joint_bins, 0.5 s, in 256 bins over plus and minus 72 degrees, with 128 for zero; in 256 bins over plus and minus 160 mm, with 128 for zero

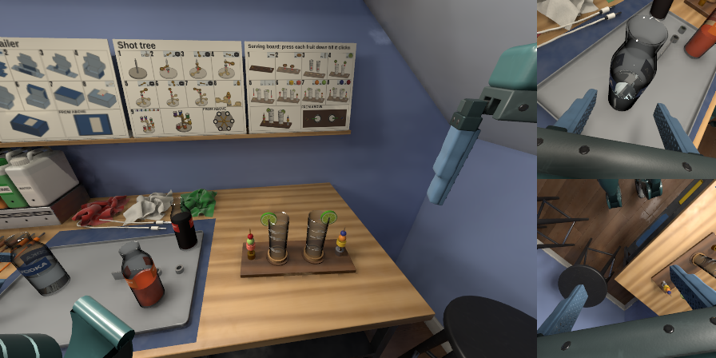R joints 120 29 -72 100 -55 115 -97, 337 -101 406, 0 0 -100, 0 100 0, 110. L joints 117 125 -99 50 118 -98 83, 114 718 112, 66 -34 -67, -45 -89 0, 76. Torso joints 436. Base. Head 26 29. Camera 111 40 511, 79 38 -48, 43 -90 0

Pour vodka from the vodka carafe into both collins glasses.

128 128 128 128 128 128 128 255 133 131 120 145 128 139 138 176 128 128 128 128 128 128
